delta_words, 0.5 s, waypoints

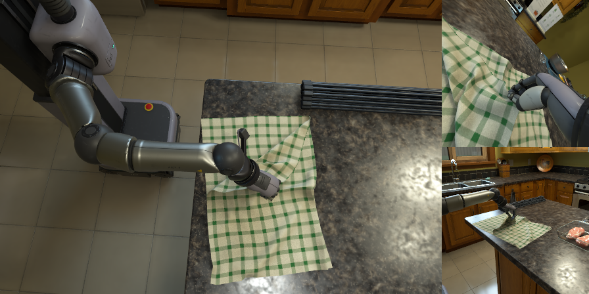R 113 790 163, 4 100 2, 91 -2 -41, 0, tips 17 43 100, 18 51 106, 5 42 103, -10 42 102. Camera 1767, 0 95 33, 100 0 0

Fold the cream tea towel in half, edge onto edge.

R left 6 up 25 away 13 tipnear 1 cw 4 tipright 1t501525482i498474487m500492496r500501500
